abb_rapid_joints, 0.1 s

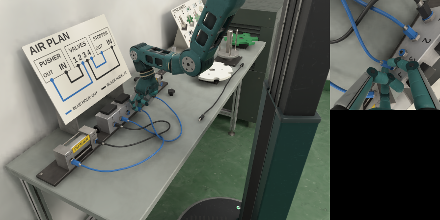R joints 37 15 74 1 -111 -16, 402 -204 870, 34 -2 -94, 86 -39 32, 21, tips 0 29 104, 13 8 150, -11 6 149. Torso joints 835. Base. Camera 210 793 1534, 7 -83 -56, -100 -6 -3
MoveAbsJ [36.7,14.8,74.0,0.9,-111.0,-15.5], vmax, fine, tool0;
g_MoveTo 21.3;
Set_thumb [0.0,29.2,104.2];
Set_index [13.0,7.5,149.6];
Set_middle [-11.0,6.3,149.4];
Set_torso [835.0];
Set_base [0.0,0.0,0.0];

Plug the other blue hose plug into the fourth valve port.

MoveAbsJ [32.5,15.6,73.8,-3.8,-109.4,-10.9], vmax, fine, tool0;
g_MoveTo 6.0;
Set_index [-3.6,-2.3,139.5];
Set_middle [3.8,-2.4,139.7];
Set_base [0.2,0.0,0.0];
